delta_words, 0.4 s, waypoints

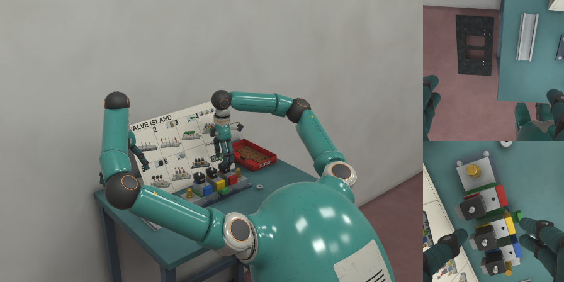R 18 852 1599, 0 100 0, 39 0 -92, 63, tips 0 -40 146, 12 39 146, -12 39 147. L -290 746 1317, 0 100 0, 79 0 61, 126, tips 0 75 145, 12 -74 147, -12 -74 147. Base. Camera 1007, -1 44 90, 100 3 0

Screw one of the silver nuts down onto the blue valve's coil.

R left 12 down 29 near 94 cw 43 open 1t500499500i500500500m500500500 L right 0 tipaway 0 B499500500
